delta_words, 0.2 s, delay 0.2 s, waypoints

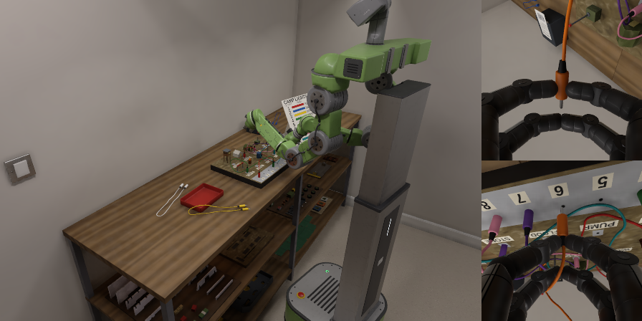R 230 817 1691, -43 78 46, -74 -2 -67, 1, tips 18 -7 147, 18 10 147, -18 6 146, -18 -6 146. L 58 679 1754, -5 42 91, -48 78 -39, 6, tips 18 11 130, 18 -11 131, -18 -6 130, -18 6 130. Base. Camera 921, 0 47 89, 100 0 0

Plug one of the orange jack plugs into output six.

R right 0 tipaway 0 close 1t500509496i500484493m500488494r500512494 L right 1 down 2 tipaway 0 close 6t500497498i499506497m500506497r500495497 B500500501
